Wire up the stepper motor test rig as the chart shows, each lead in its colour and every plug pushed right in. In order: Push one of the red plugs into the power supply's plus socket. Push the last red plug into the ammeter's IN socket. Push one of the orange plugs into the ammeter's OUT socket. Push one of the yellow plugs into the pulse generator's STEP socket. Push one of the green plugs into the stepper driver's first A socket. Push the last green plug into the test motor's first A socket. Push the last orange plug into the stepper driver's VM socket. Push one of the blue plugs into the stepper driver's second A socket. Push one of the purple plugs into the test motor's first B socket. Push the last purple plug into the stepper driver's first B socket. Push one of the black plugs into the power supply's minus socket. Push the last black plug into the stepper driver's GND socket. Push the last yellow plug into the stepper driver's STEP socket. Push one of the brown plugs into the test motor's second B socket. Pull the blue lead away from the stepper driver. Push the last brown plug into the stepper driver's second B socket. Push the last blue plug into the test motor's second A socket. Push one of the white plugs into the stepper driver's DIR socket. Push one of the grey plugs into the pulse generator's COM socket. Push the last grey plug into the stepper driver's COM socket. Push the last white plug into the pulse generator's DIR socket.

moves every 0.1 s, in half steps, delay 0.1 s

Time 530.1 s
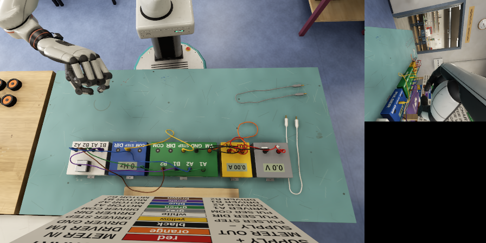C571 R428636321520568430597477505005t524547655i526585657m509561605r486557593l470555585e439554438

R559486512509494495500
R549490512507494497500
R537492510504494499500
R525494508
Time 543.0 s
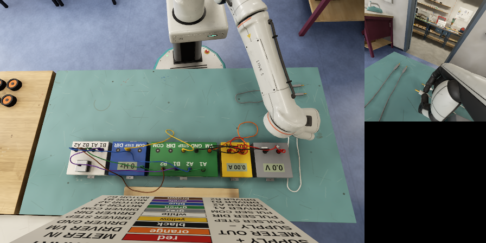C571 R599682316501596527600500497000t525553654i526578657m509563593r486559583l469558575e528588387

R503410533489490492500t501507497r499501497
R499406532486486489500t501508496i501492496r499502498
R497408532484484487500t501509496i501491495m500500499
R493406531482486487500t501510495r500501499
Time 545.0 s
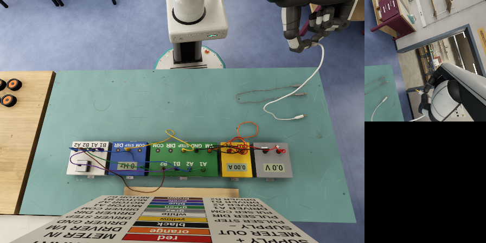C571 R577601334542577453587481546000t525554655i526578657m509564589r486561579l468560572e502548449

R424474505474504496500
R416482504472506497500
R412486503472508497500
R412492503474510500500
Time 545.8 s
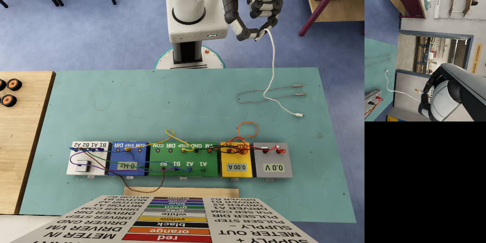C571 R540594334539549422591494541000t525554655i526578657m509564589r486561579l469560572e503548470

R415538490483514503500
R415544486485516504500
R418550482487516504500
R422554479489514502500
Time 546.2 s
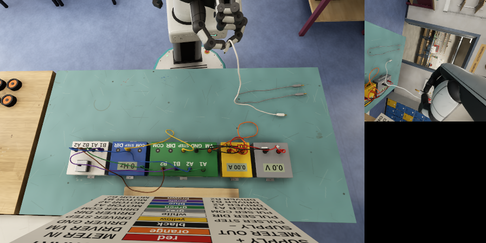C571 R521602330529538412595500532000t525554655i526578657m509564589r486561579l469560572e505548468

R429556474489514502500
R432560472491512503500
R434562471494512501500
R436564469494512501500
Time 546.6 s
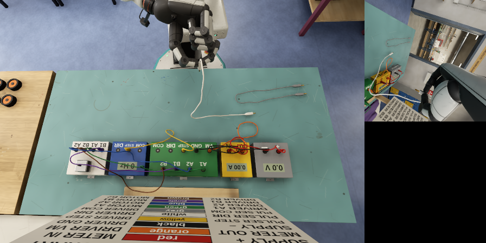C571 R505614325522530407597503524000t525554655i526578657m509564589r486561579l469560572e501547458

R443564468496510501500
R443564464498508502500
R442566460498508502500
R446568456498506500500i501491495
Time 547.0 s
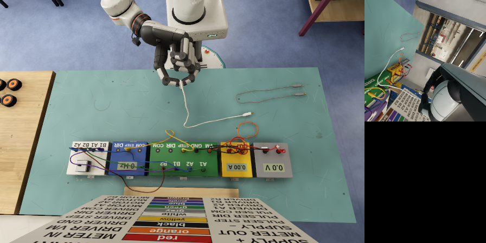C571 R492628317516527405598504518000t525554655i526578657m509564589r486561579l469560572e492549443

R455566452498504500500i502490495
R462568447502502500500
R471566444504502499500
R478562439505500497500
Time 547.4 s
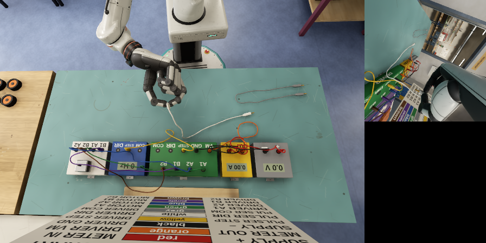C571 R482643305515526405599504517000t525554655i527578657m509564589r486561579l469560572e481555426

R482560436504498499500
R489558435504496501500
R497552435502496500500
R505544444500496500500
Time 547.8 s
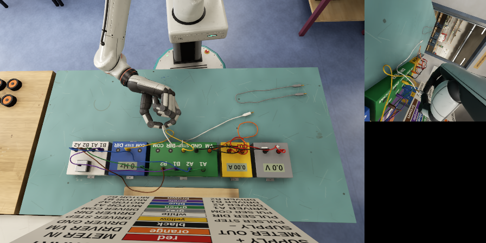C571 R479657291518529406598502520000t526554655i527578657m509564589r486561579l469560572e473566409

R509536457500496500500
R509528471500496500500
R507520483
R505510493t501509495i501492495
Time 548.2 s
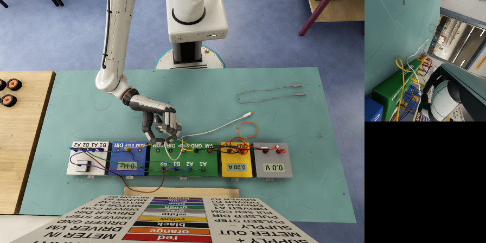C571 R480665282522529407597502523000t526554655i527578657m509564589r486561579l469560572e471573402

R502502498t501506497i501495497m500501499
Rt500505498i500496498
hold
hold
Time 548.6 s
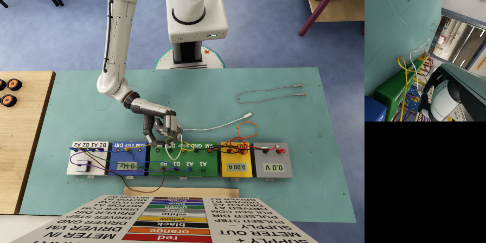C571 R480666281522529407597502523000t525554655i526578657m509564588r486561579l469560572e471574401

Rt501505498
R504498503
hold
hold
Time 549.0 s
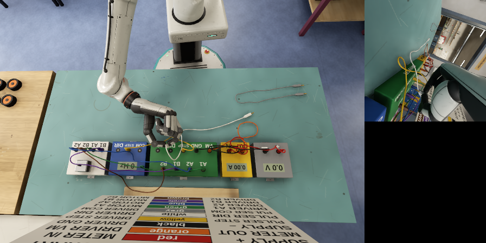C571 R481666281522529407597502523000t525554655i526578657m509565588r486561579l469560572e471573401

R502498502
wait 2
R502500500
R502502498
R502506498498500500500
R504510499
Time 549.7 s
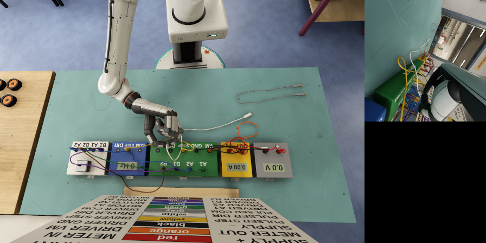C571 R481666280522529407597502523000t525554655i526578657m509565588r486561579l469560572e471574401

R505512497498500502500
R505512495498500502500
R505512497
R502512500498500500500
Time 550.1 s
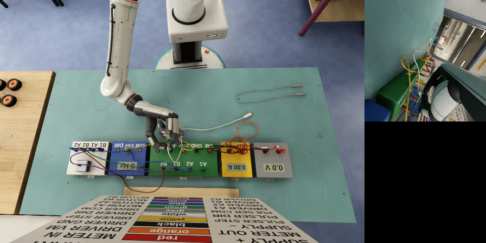C571 R482669279522528406597503523000t525554655i526578657m509565588r486561579l469560572e471576399

R502510502
R500508502
R500504500
R500502500
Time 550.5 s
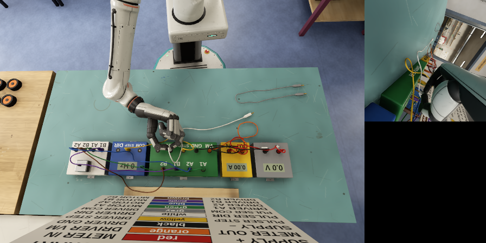C571 R482672279522527406597503523000t525554655i526578657m509565588r486561579l469560572e470577398

hold
R500502502
R500504502
R502504502
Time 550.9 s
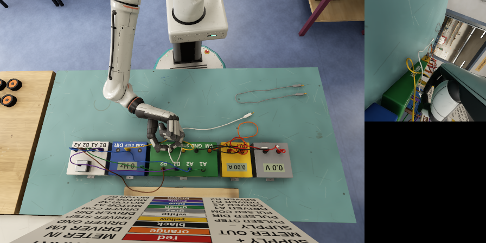C571 R482673279522527406597503523000t525554655i526578657m509565588r486561579l469560572e470578397

R502502502
R501504504
R500504502
R500504500
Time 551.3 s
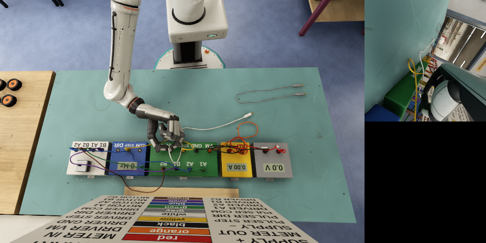C571 R482674279522527406597503523000t525554655i526578657m509565588r486561579l469560572e470578397

hold
Rt501505497
Rt501506497i501494497m500500501
Rt501508496i501493496
Rt502511495i502491495m500499501l501499501
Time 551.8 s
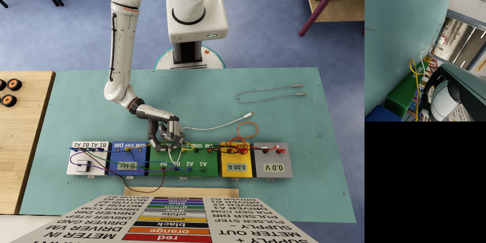C571 R482674279522527406597503523000t525554655i526578657m509564589r486561579l469560572e470579397

Rt503517491i503485491m500499501r500500501
R501502504t503521488i504481488
R501506504
R502510502t503522488i504480488m500501500r500500499
R500510502m500501499
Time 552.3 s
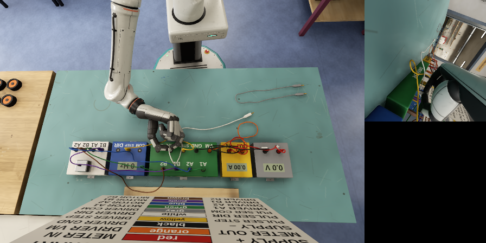C571 R482675279521527406597503523000t525554654i526578657m509563590r486561580l469559573e470579396

R499508504
R499512504
R499514504
R499514504
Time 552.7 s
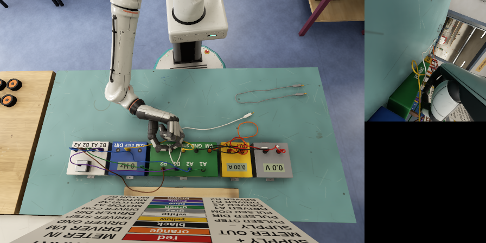C571 R482676279522526406597503523000t524555655i527578657m509564589r486561580l469559573e469580396

R501514504
hold
R501512504
hold
